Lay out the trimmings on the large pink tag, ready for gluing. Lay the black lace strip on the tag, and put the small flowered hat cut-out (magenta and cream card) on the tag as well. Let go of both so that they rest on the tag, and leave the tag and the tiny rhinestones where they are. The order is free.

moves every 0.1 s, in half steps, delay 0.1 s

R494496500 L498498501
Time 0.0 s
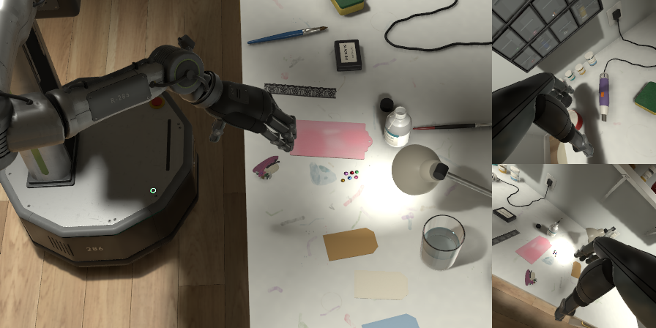C557 R478815472500600500600500504114t518487647i525624648m505625649r485625645l467623622e381742425 L530825668500600500400500496114t518513647i525376648m505375649r485375645l467377622e449831689

R497500503t500503501i500496501m500496500r500496500l500497501
R501504513t500507501i500493501m500493500r500493500l500495503
R504510522t500510501i500491500m500490500r500490500l500493504
R508512527t500510500i500491500m500490500r500490500
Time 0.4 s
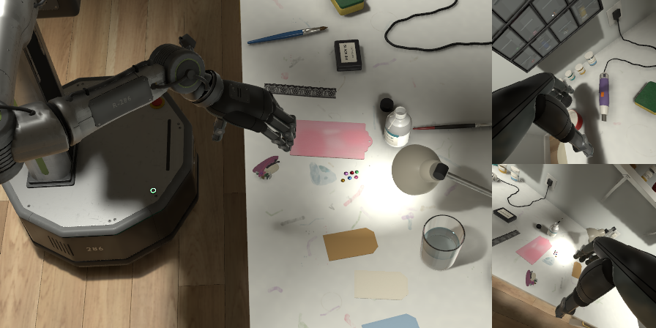C557 R479816474500600500600500503104t518495648i525616650m505617649r485618645l466618625e382755423 L530824668500600500400500496114t518513647i525376648m505375649r485375645l467377622e449831689

R509512529500502500500t500510500i500491500m500490500r500490500l501494503 L497498503
R512514536t500510500i500490500m500490500r500490500l500494502
R515520543t500511500i500489500m500489500r500490500l500493503
R522524549500502500500t500510500i500490500m500489500r500490500l500492502
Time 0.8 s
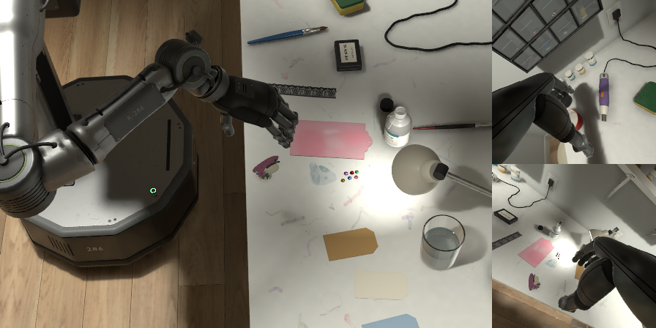C557 R481818478500600500600500502081t518506648i525605649m505605649r485606645l467610629e387772423 L530824668500600500400500497114t518513647i525376648m505375649r485375645l467377622e449831689

R525528552t500510500i500490500m500489500r500489500l500490501
R527530558498502501500t500509500i500490500m500490500r500489500l500490500
R530532565497502499500t500509500i500489500m500490500r500489500l500490500
R532534569t500509500i500489500m500489500r500490500l500491500
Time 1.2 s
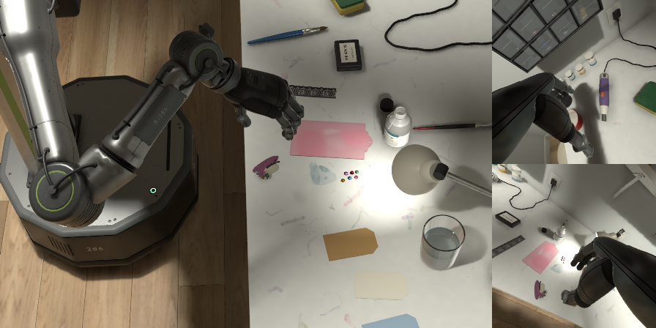C557 R486824488500600501600500501055t518519648i525591649m505591649r485592645l467597630e399799431 L530824668500600500400500497114t518513647i525376648m505375649r485375645l467377622e449831689

R533536573500504500500t500509500i500495500m500495500r500495500l500490500
R535538577500504500500t500503500i500496500m500495500r500496500l500496500
R536540578t500504500l500496500
R537542582498502501500t500504499i500496499r500498500
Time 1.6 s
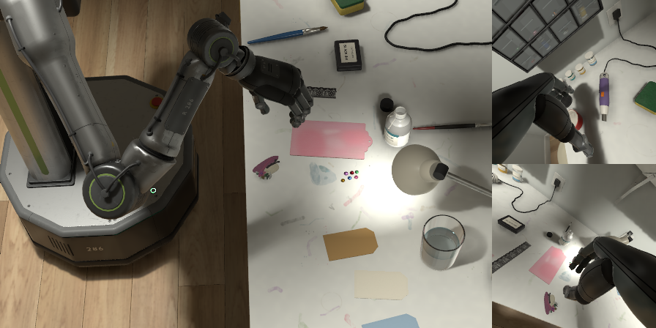C557 R493832502500600501600500499037t518527648i525582649m505582649r485583645l467587630e417830456 L530824668500600500400500496114t518513647i525376648m505375649r485375645l467377622e449831689

R538542584498504501500t501512497i500493498m500497499
R539546588t500501500i500501500m500500499
R541550591499504498500i500503501m500501500
R545552596499504498500
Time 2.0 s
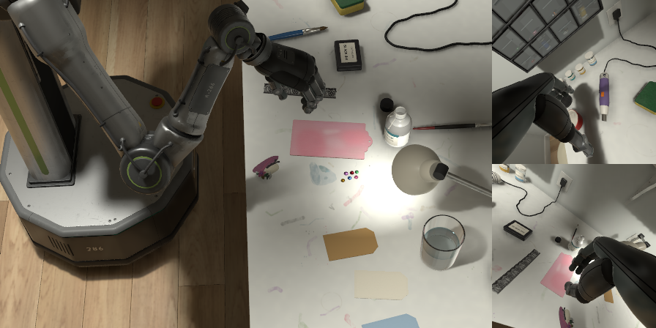C557 R501840518499600501600501497031t518532648i525581649m505581648r485582645l467585630e426847484 L530824668500600500400500496114t518513647i525376648m505375649r485375645l467377622e449831689

R546554600497504499500 L498498501
R546554600497504499500
R543552593497504499500
R538544580499504498500
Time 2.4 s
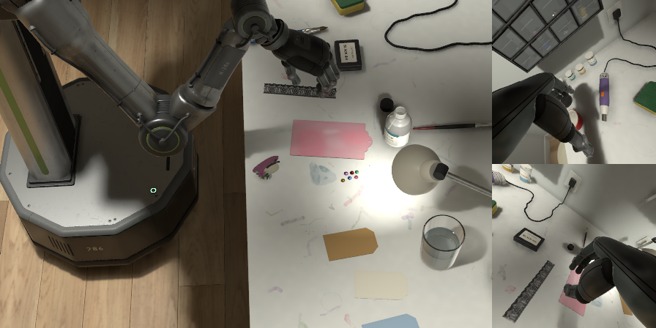C557 R509850535499600500600501494033t518530648i525581649m505582649r485582645l467585630e428856515 L531825668500600500400500496114t518513647i525376648m505375649r485375645l467377622e449831689

R531536563
R523526542
R513514523499502496500
hold
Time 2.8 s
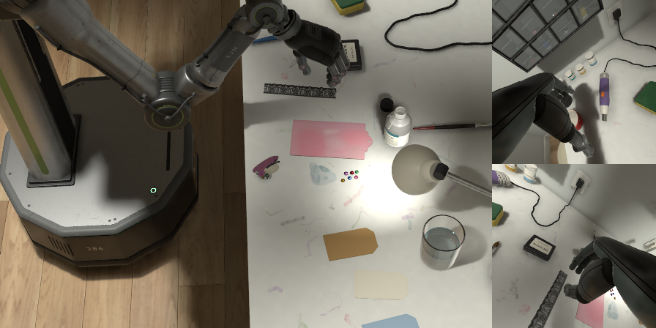C557 R514855545499600500600501493033t518530648i525581649m505582649r485582645l467585630e428857528 L531825668500600500400500497114t518513647i525376648m505375649r485375645l467377622e449831689

hold
hold
R497500499
hold
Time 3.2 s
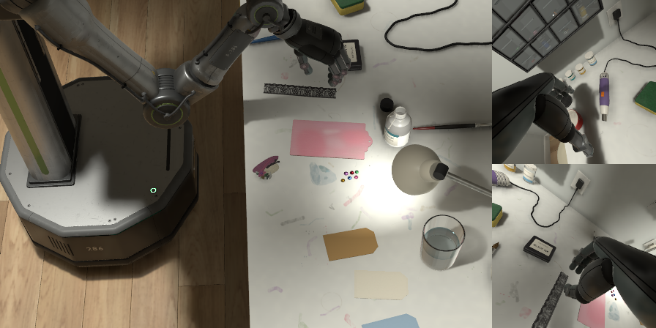C557 R514855545500600500600500492033t518530648i525581649m505582649r485582645l467585630e427858529 L530824668500600500400500497114t518513647i525376648m505375649r485375645l467377622e449831689

R497498499
R497498497
hold
R497498499
hold
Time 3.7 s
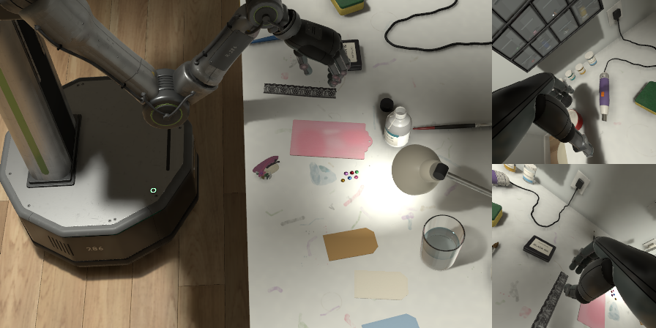C557 R514855544500600500600500492033t518530648i525581649m505582649r485582645l467585630e427858529 L530825668500600500400500497114t518513647i525376648m505375649r485375645l467377622e449831689

hold
R497520499501500502500
R499544498
R499560498
R499560498
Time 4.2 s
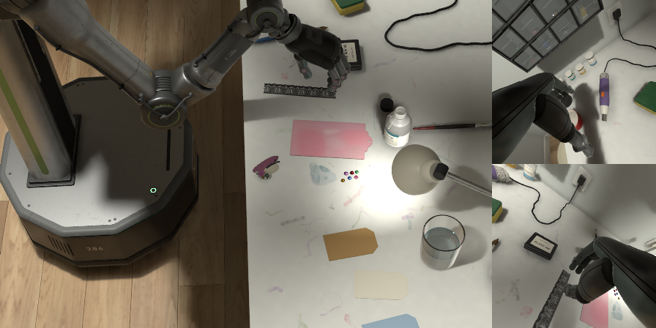C557 R514861544499600500600501492033t518530648i525581649m505582649r485582645l467585630e424859529 L530825668500600500400500497114t518513647i525376648m505375649r485375645l467377622e449831689

R497552499500500500500
R497538499
R497522499
hold
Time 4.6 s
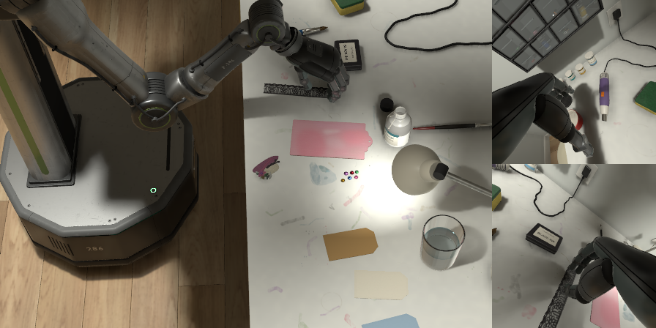C557 R514869544499600500600501492033t518530648i525581649m505582649r485582645l467585630e419862530 L530824668500600500400500497114t518513647i525376648m505375649r485375645l467377622e449831689

hold
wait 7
R499504498
R499508498
R497512499
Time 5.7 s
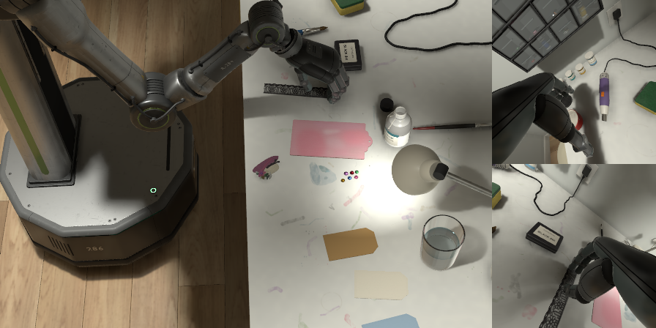C557 R514870544499600500600501492033t518530648i525581649m505582649r485582645l467585630e419862530 L530825668500600500400500497114t518513647i525376648m505375649r485375645l467377622e449831689

R498514501
R496514501
R497516499
R497516499
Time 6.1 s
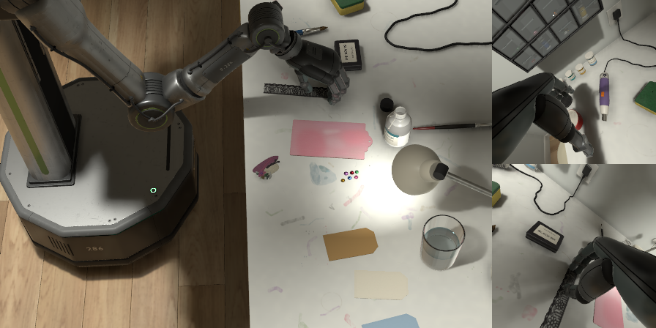C557 R514871544500600500600500492033t517530648i525581649m505582649r485582645l467585630e418862530 L530824668500600500400500497114t518513647i525376648m505375649r485375645l467377622e449831689

hold
hold
Rt501504500i500497500m500497500r500496500l500496500
R496512500t501505500i500496500m500495500r500495500l500495500
Ri500496500r500495500l500495500
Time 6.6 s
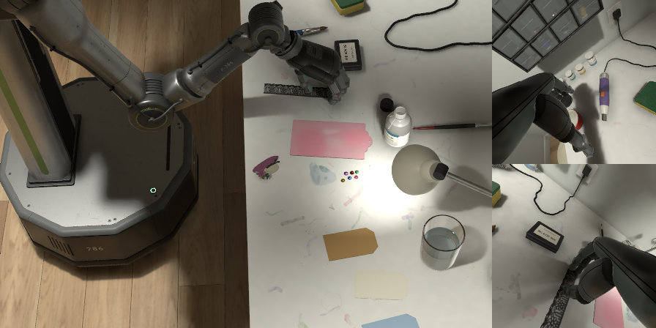C557 R514871544500600500600500492031t517530648i525580649m505580649r485580645l467583630e419862530 L530824668500600500400500497114t518513647i525376648m505375649r485375645l467377622e449831689

R497510499t501506500i500496500m500495500r500495500l500494500
Ri500496500m500495500r500495500l500494500
Rt501506500i500496500m500495500r500495500l501494500
Rt501506499i500496500m500495500r500495500l501494500
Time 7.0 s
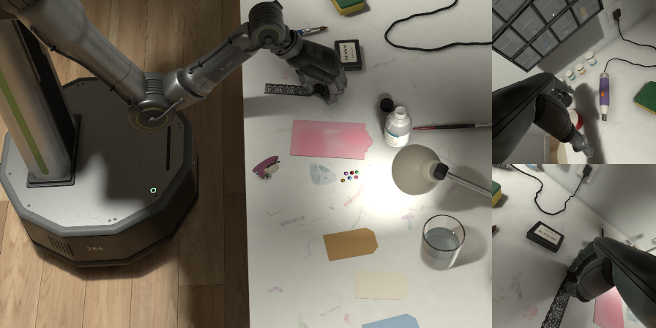C557 R514871545499600500600501493022t517534648i525574649m505573649r485573645l467575630e419862530 L530824668500600500400500497114t518513647i525376648m505375649r485375645l467377622e449831689

R499510496500500500500t501507499i500496500m500495500r500495500l500494500
Ri500496500m500495500r500495500l500494500
Rt500504500i501496500m500495500r500495500l500494500
Rt500503500i501497500m500496500r500495500l500494500
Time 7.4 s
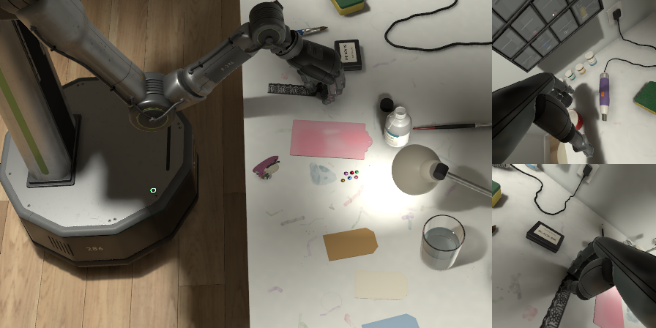C557 R515871544499600500600501493009t518540648i525568649m505567649r485567645l467567630e419862530 L530825668500600500400500496114t518513647i525376648m505375649r485375645l467377622e449831689

Rt500504500i500497500m500496500r500495500l500494500
Rt500504500i500497500m500495500r500495500l500495500
Rt500505500i500497500r500494500
Rt500505500i500497500m500495500
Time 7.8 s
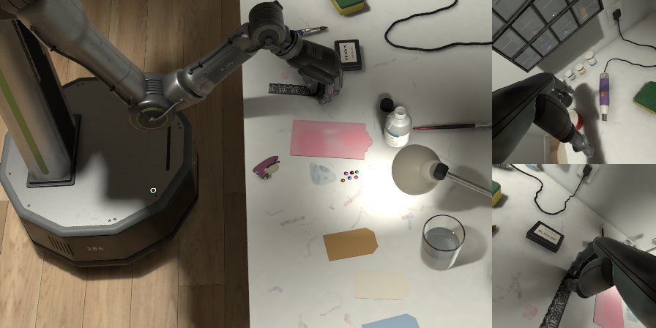C557 R514871544499600500600501493001t518543648i525564649m505561649r485560645l467560630e419862530 L530824668500600500400500497114t518513647i525376648m505375649r485375645l467377622e449831689

Rt500506500i500497501
R497506499t500506500i500496501
R497504499t500507499i500495499
R499502498t500510497i499494498m500497499
